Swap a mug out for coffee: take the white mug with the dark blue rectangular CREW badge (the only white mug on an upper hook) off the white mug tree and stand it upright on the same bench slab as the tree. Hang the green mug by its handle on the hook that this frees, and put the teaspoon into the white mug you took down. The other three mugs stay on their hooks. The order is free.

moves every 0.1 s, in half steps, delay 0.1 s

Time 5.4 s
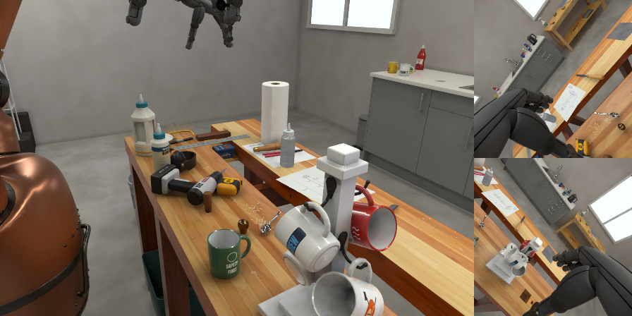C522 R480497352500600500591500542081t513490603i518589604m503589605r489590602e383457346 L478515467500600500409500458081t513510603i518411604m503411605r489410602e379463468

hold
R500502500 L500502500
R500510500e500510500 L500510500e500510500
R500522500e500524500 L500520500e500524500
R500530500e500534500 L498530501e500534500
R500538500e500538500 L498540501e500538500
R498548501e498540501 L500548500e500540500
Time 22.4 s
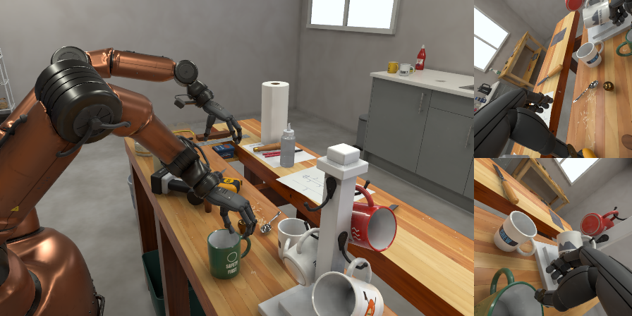C522 R495613425516599494593483467027t512519604i517559605m503559605r489559602e437526379 L482586502500600500404500526081t513510603i518411604m503411605r489410602e384533497

R502554499
R500550500
R498544501
R498536501
R499520498
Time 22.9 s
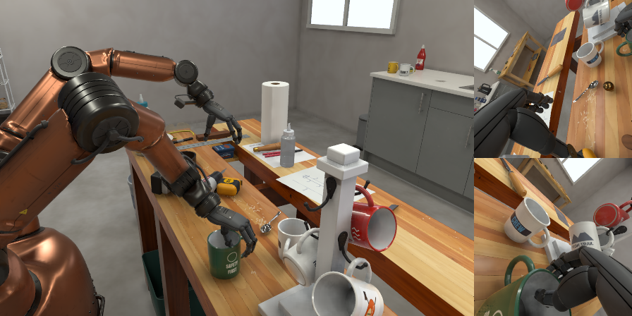C522 R495626425516599494593483468027t512519604i517559605m503559605r489559602e442532383 L482586502500600500404500526081t513510603i518411604m503411605r489410602e384533497

R499506498
hold
Rt500505500i500496500m501496500r500495500
hold
Ri500496500m500496500r500495500
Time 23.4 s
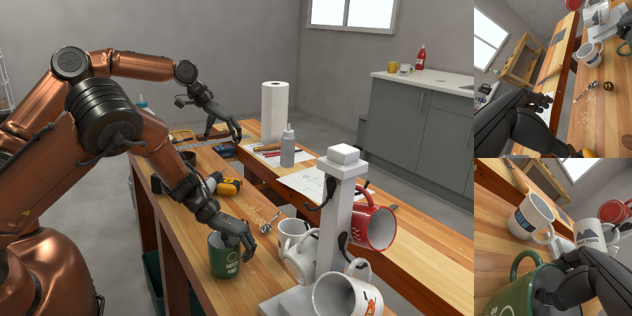C522 R495629425516599494593483468024t512521604i517558605m503557605r489557602e443534384 L482586502500600500404500526081t513510603i518411604m503411605r489410602e384533497

Rt500504500i500496500m500496500r500495500
Rt500504500i500496500m500496500r500495500
Rt500504500i500496500m500496500r500495500
Rt500504500i500495500m500496500r500495500
Rt500504500i500495500m500496500r500495500
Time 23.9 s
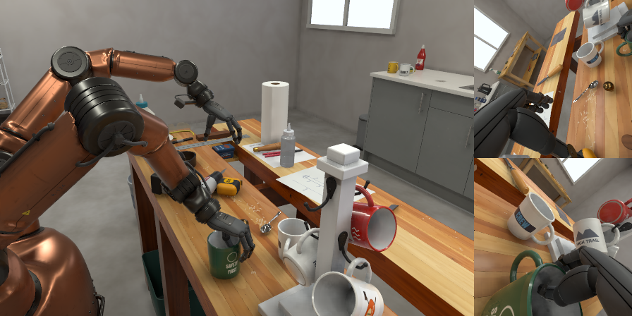C522 R495629425516599494593483468012t513527604i517552605m503551605r489550602e443534384 L482586502500600500404500526081t513510603i518411604m503411605r489410602e384533497

Rt500504500i500495500m500496500r500494500
Rt500499500i500495500m500496500r500495500
Rt500499500i500495500m500496500
Ri500495500m500496500
Rm500496500
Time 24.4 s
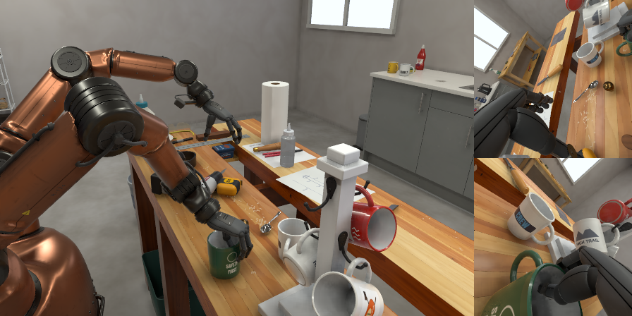C522 R495629425516599494593483468004t513528605i518544606m503546605r489543602e443534384 L482586502500600500404500526081t513510603i518411604m503411605r489410602e384533497

Rt501511497i500495498m500498499
R500494500t503525490i499487494m500495497
R499464498499500498500t505536481i498481489m501492495r500496500
R498432494499502496500t505535479i498478487m501491494
R489420480496510487500m501490495
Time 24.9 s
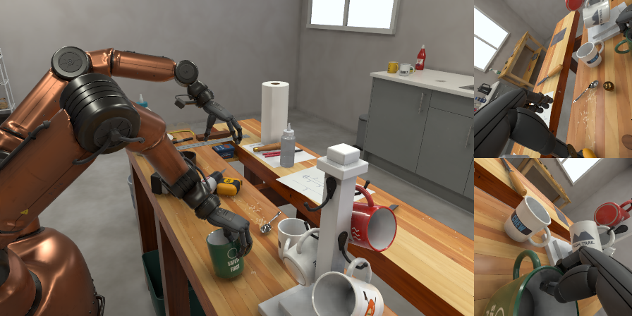C522 R495624424517598494593482467000t512533604i517542605m504543604r489541603e442532383 L482586502500600500404500526081t513510603i518411604m503411605r489410602e384533497

R479426469490518478500t506535479m499490494
R476434461487522473500i498479488r502494497
R476440460487522473500m497489494
R478440459489524472500
R478440459489524472500
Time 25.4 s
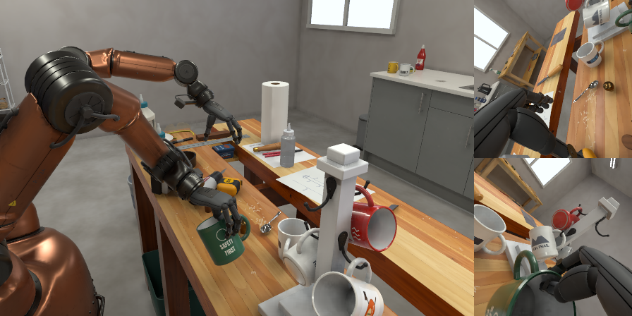C522 R490606415535591480580459455000t512532604i518541605m506543604r490537602e433523381 L482586502500600500404500526081t513510603i518411604m503411605r489410602e384533497

R478442459487522473500m499491495r500498499
R480444458487522473500
R480442460489522472500
R480442460489524472500
R480442460486524471500
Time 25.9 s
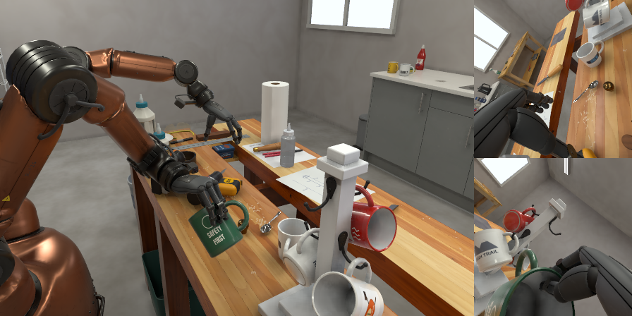C522 R485589403552576460555435447000t512532604i517542605m503541604r490536601e427520381 L482586502500600500404500526081t513510603i518411604m503411605r489410602e384533497

R480444458486522471500
R480444458487522473500e480490504
R483446457487524473500e475488513
R493452460489522472500e479494520
R504458461489522472500e487498523
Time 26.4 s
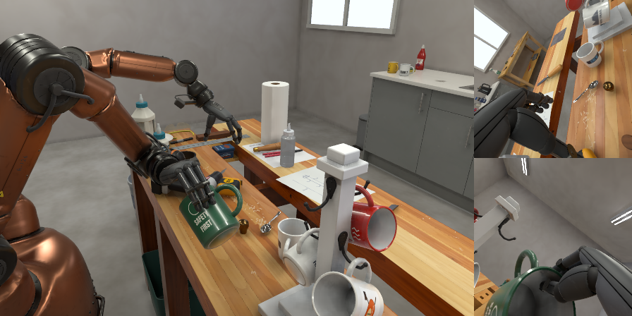C522 R481574390558555440523418448000t512532604i517542605m503541604r490536601e422517383 L482586502500600500404500526081t513510603i518411604m503411605r489410602e384533497

R517468463487522473500e499508534
R532478464487522473500e509516546
R547486465488522470500t507535478m501493496e519528555
R559490468488522470500e529540562
R564494466487522473500e536552564
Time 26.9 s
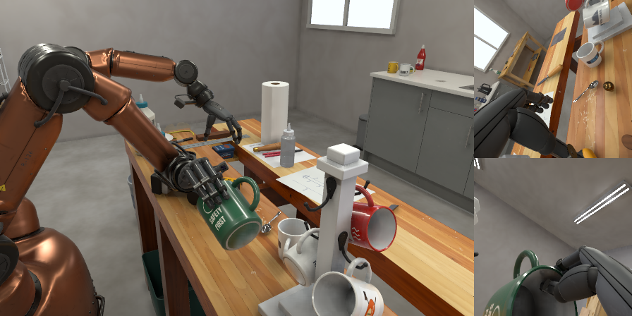C522 R489567379555531422489411457000t512532604i517542605m502541604r490537601e423520393 L482586502500600500404500526081t513510603i518411604m503411605r489410602e384533497

R565496468487520475500e539560561
R554498473490518476500e537560553
R542498480494514481500e532552540
R521498489496506489500i498477487r500499499e517530520
hold
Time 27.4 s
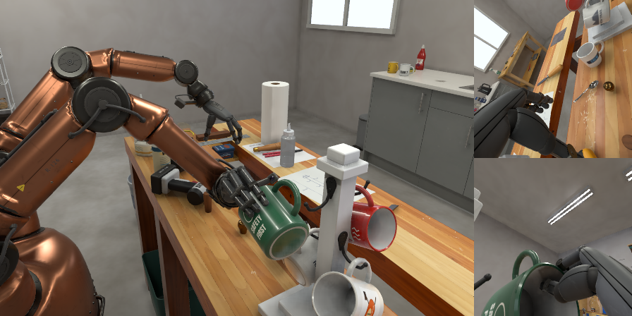C522 R504566372545512412464412469000t512533604i518542605m502541604r490537602e433535408 L482586502500600500404500526081t513510603i518411604m503411605r489410602e384533497

R497498499500500500500
hold
R501500502498500501500
R511506507494500506500t507534479m503491495e502514518
R519510513490500514500e503528533
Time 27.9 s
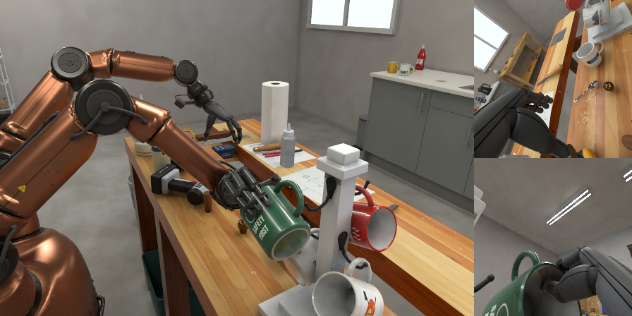C522 R504566372545511411465411471000t512533604i517542605m501542604r489538602e433536409 L482586502500600500404500526081t513510603i518411604m503411605r489410602e384533497

R524514515489500512500e503534535
R525518517494500506500e506540532
R520516514e506536525
R516516511501500497500e506530519
R513514508504500492500e509528514
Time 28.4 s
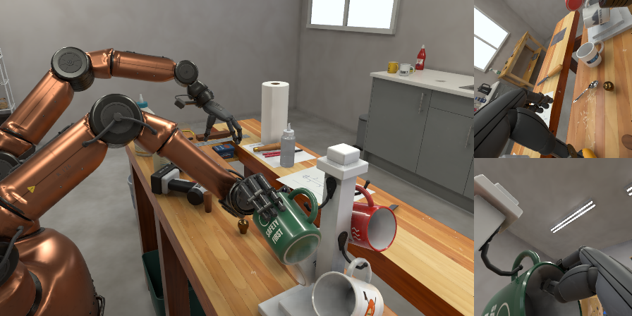C522 R511571376544509411471407476000t512533604i517542605m502542604r489538602e435546417 L482586502500600500404500526081t513510603i518411604m503411605r489410602e384533497

R511516507506500492500e508526512
R511516507507500489500e508526512
R511514507508500485500e510528509
R511514507511500482500i498476486m503491494r500499500e508532512
R510516505513500481500e507534515
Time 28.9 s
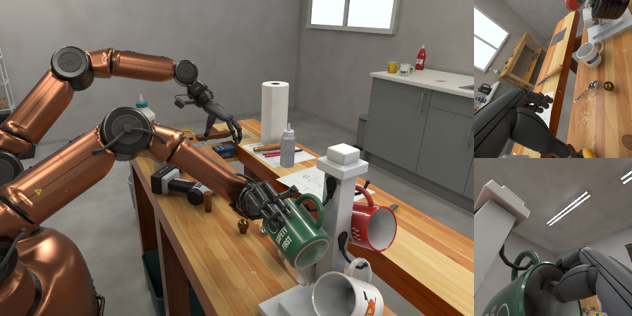C522 R514575378545510411461413470000t512533604i517542605m502542604r489538602e438554420 L482586502500600500404500526081t513510603i518411604m503411605r489410602e384533497

R508516504511500482500e504534513
R504516501509500482500e504532511
R504516499509500484500e503526509
R502514499510500486500t505526487i498482491m503492496e504518505
R500508500t502510497i499494498m501497499r500499500
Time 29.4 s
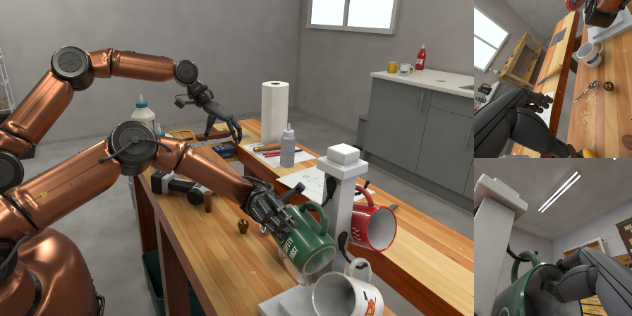C522 R516580378547512412448424462000t512533604i517542605m502542604r489538602e439562424 L482586502500600500404500526081t513510603i518411604m503411605r489410602e384533497

R500502500501500497500t500499500i500501500m499501500r500501500
Rt499497500i500505501m497503500r500504500
R497500499t499496499i500506500m498505499r500507500
Rt500487500i500518499m500513500r498519500
Rt500485500i500520498m501513501r500515501
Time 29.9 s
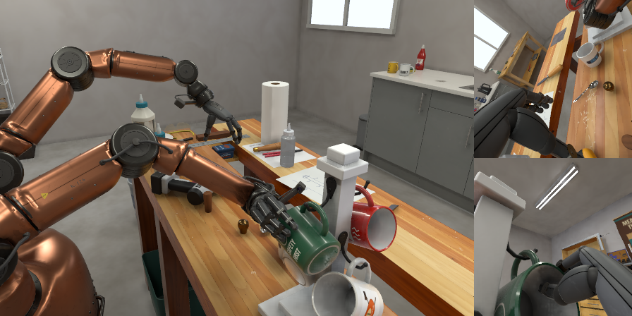C522 R516581378547512413446425461004t512529604i517545606m501546604r489543602e440564424 L482586502500600500404500526081t513510603i518411604m503411605r489410602e384533497

Rt501490500i500512498m501511501r501510500
Rt501498500m502505501r502506500
Ri500499500
R497498503t500503500
R486492522i500499500e482504521
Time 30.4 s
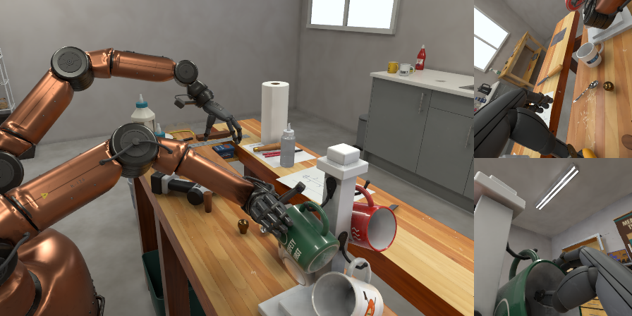C522 R516581379547512413446425461028t513518604i517560605m503558605r490558602e439564424 L482586502500600500404500526081t513510603i518411604m503411605r489410602e384533497

R475486544e464510537
R467480560e454514545
R464480561e453514543
R468482555e460508532
R475486544e472508522
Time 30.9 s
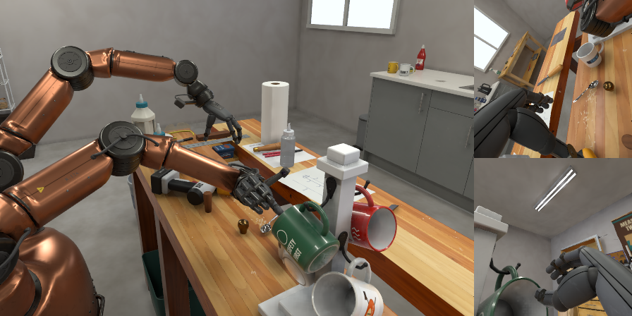C522 R509577392547512413446425461026t513520604i517559605m503558605r490559602e430566433 L482586502500600500404500526081t513510603i518411604m503411605r489410602e384533497

R487492523e485506511
hold
hold
hold
hold
hold
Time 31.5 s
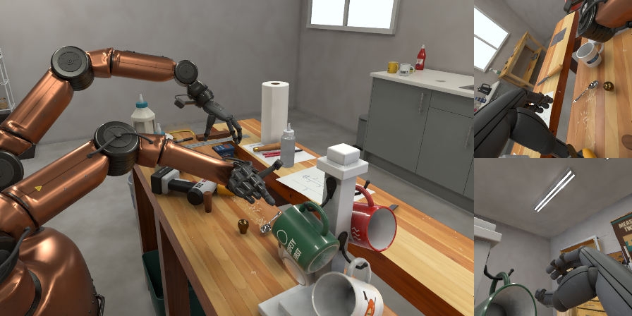C522 R506576396547512413446425461026t513520604i517559605m503558605r490559602e426567436 L482586502500600500404500526081t513510603i518411604m503411605r489410602e384533497

Li499500500m500506500r500501500
Li498500500m500528495r500517501
Li496500500m501547477r501544490
Li496500500m502544463r502554465
Lm502526466r502539456
Lm502508480r501515466
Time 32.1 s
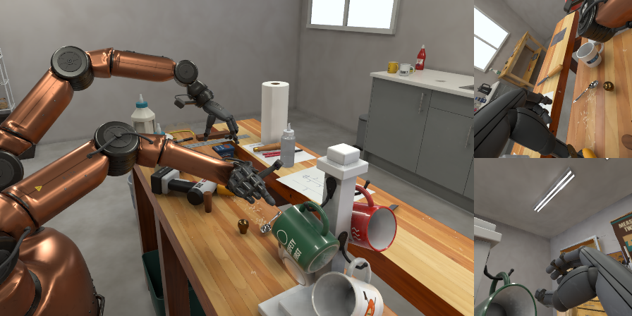C522 R506576396547512413446425461026t513520604i517559605m503558605r490559602e426567436 L482586502500600500404500526065t513510603i514411604m504455586r490452593e384533497

Lm500502493r501502485
Lm500501495r500501495
R493498498500498500500 L504502499t500496501i500503501r500499496
R468490486508494504500 L522524490504500499500t500490503i500510503m500500497r500499497
R441480469514490510500 L542548482508500497500t500496501i500504501
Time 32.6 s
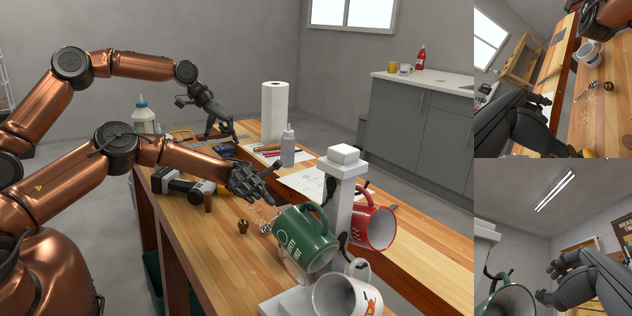C522 R506576396547512413446425461026t513520604i517559605m503558605r490559602e426567436 L482587502500600500404500526059t513510603i513413604m505464564r492467557e384533497

R421474453520486514500 L557566475510500499500t500494498i500504499
R415474442523484518500 L566574471510502499500t500495496i499503495
R428474425523482520500 L568578471511502496500t500491491i500509488
R448476408525482519500e430392437 L570580470511500496500t500493491i500508489
R471480396525484519500 L570580470511500496500t500489489i500510490
